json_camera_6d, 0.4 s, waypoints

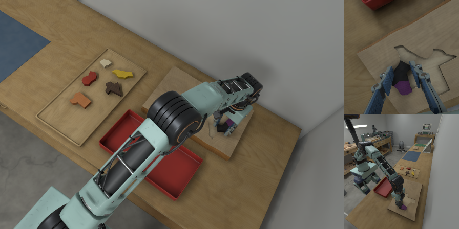R 198 48 1100, -12 47 87, -71 -65 26, 44. Base. Camera 1015, 12 -47 -87
{"arm": {"position": [0.198, 0.048, 1.100], "rotation": [-0.689, 0.593, -0.416, -0.714, -0.651, 0.256], "gripper": 0.044}, "base": [0.000, 0.000, 0.000]}

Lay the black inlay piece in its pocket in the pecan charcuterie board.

{"arm": {"position": [0.197, 0.050, 1.105], "rotation": [-0.689, 0.593, -0.416, -0.714, -0.651, 0.256], "gripper": 0.034}, "base": [0.000, 0.000, 0.000]}
